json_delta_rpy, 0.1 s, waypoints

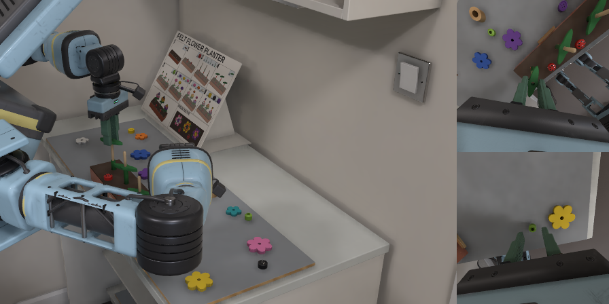R 379 -323 54, 0 0 -100, -17 -98 0, 36. L 462 87 138, 0 0 -100, -91 -42 0, 20. Base. Camera -214 -1161 784, 59 68 -44, 76 -65 1

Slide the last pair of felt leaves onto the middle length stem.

{"right": {"position": {"x": 0.0, "y": 0.0, "z": 0.1}}, "left": {"position": {"x": 0.3, "y": 0.6, "z": -5.3}, "grip": 0.14}, "base": {"forward": -0.1, "left": 0.1, "turn_left": 0.0}}
